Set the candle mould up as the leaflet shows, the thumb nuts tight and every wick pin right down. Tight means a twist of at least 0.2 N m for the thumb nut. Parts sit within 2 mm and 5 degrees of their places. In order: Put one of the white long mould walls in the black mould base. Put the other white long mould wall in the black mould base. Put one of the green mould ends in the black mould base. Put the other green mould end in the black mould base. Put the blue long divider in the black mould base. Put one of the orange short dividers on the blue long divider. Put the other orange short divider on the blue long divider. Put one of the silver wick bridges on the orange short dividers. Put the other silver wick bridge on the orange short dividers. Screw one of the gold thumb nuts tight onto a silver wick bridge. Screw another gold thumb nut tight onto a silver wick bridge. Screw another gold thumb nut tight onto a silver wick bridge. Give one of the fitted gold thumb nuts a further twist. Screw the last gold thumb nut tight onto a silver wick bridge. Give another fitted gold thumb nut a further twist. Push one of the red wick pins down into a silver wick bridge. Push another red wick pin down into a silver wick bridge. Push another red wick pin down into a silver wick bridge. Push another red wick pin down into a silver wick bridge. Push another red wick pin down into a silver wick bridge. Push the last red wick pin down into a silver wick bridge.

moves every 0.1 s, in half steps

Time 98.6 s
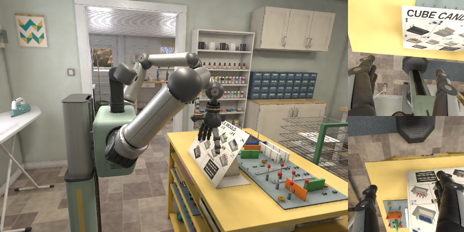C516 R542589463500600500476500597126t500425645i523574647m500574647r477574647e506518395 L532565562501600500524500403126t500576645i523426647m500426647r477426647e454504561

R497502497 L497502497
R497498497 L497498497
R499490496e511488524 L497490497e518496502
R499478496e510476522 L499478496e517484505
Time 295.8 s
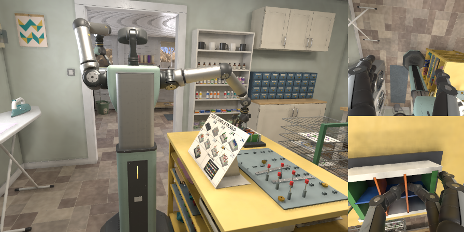C516 R635630631502599512477489597000t500491644i523578645m500507646r477587642e580516586 L357517671500600501597500523126t500576645i523426647m500426647r477426647e355456595

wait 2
Rt500507497m500489495
Rt500502499m500496499r500501500
Rt500499500m500501500
hold
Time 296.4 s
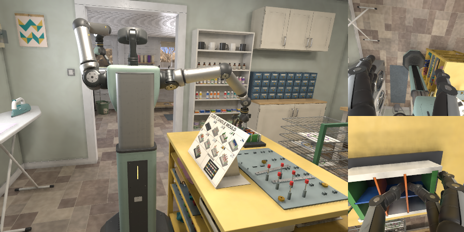C516 R635630631502599512477489597001t500490644i523578645m500508646r477587641e580516586 L357517671500600501597500523126t500576645i523426647m500426647r477426647e355456595

Rt500499500m500501500
Rt500499500m500501500
Rt500497500m500503500
Rt500493500i500508496m500507500r500505497
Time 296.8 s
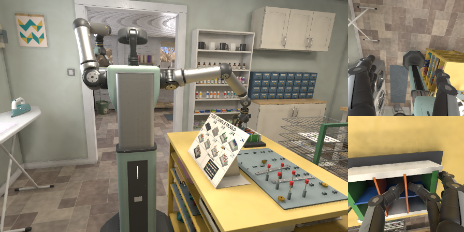C516 R635630631502599512477489597005t500488644i523578645m500510646r477587641e580516586 L357517671500600501597500523126t500576645i523426647m500426647r477426647e355456595

Rt500492500i500515491r500510493
Rt500495500i500519488r500510493
Ri500516490r500510492
Ri500511492r500505496
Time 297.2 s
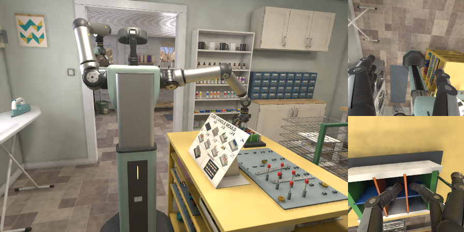C516 R635630631502599512477489597016t500482644i523598633m500516646r477598633e580516586 L357517671500600501597500523126t500576645i523426647m500426647r477426647e355456595

Ri500506495r500505496
Ri500504497r500503497
R497494497
R497472497r500503497
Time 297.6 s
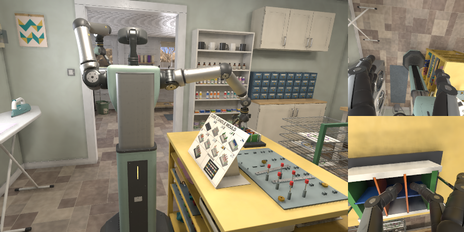C516 R635629631502599512477489597016t500482644i523603629m500516646r477599632e580516586 L357517671500600501597500523126t500576645i523426647m500426647r477426647e355456595

R499448496
R499430498
R497422499
R497432499r500504496
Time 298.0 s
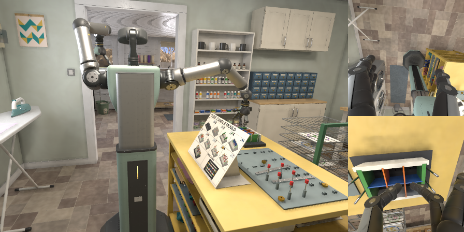C516 R635614631503599512477489597016t500482644i523603629m500516646r477600632e577508583 L357517671500600501597500523126t500576645i523426647m500426647r477426647e355456595

R497452499
R499476498r500503498
R499492498
hold
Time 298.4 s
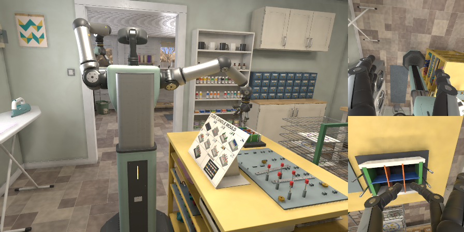C516 R635610631502599512477489597016t500482644i523603629m500516646r477602630e576505582 L357517671500600501597500523126t500576645i523426647m500426647r477426647e355456595

hold
hold
B496500500
B488500500
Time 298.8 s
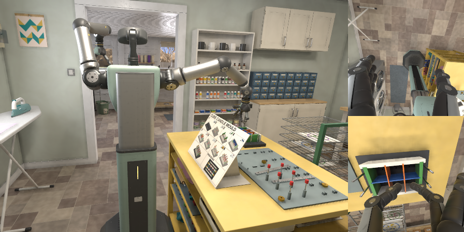C516 R635610631502599511477489597016t500482644i523603629m500516646r477602629e576505581 L357517671500600500597500523126t500576645i523426647m500426647r477426647e355456595

B479500500
B471501500
B462501500
B455501500
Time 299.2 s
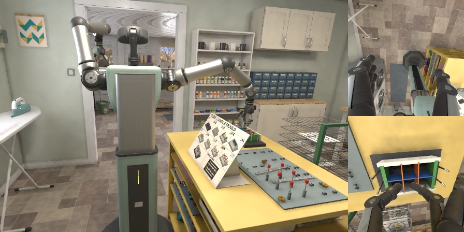C516 R639610616502599512477489597016t500482644i523603629m500516646r477602629e579505569 L360517657500600501597500523126t500576645i523426647m500426647r477426647e357456582

B449500500
B441500502
B438501501
B433502500
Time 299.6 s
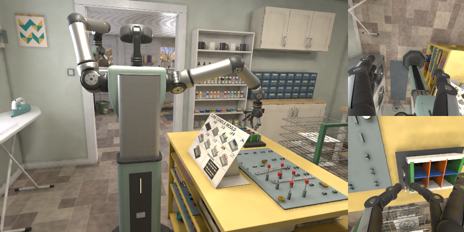C516 R644610593502599511477489597016t500482644i523603629m500516646r477602629e583504544 L366517633500600501597500523126t500576645i523426647m500426647r477426647e360456556

B431502500
B431501500
B431501500
B430501500
